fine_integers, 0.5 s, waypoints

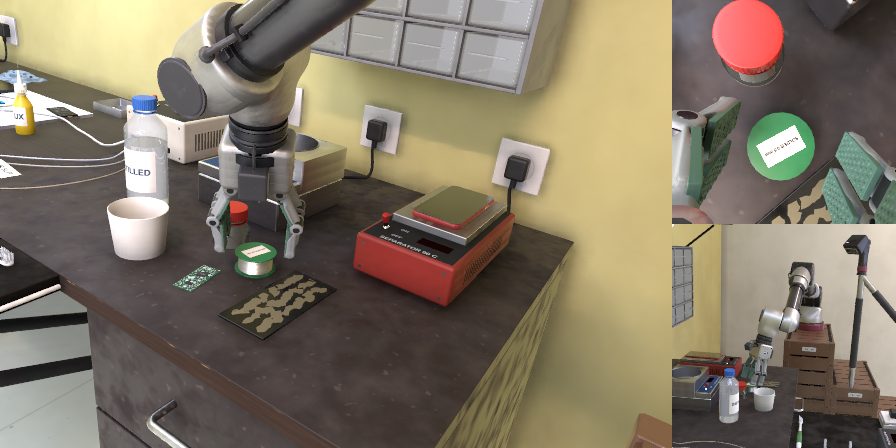R 468 695 51, 24 16 -96, 57 -82 0, 74. Camera -6 292 355, 78 47 -41, 56 -82 11
46844,69508,5116,-28874,-9041,-4301,7388

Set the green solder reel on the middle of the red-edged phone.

46884,69506,3245,-28877,-9038,-4299,7387
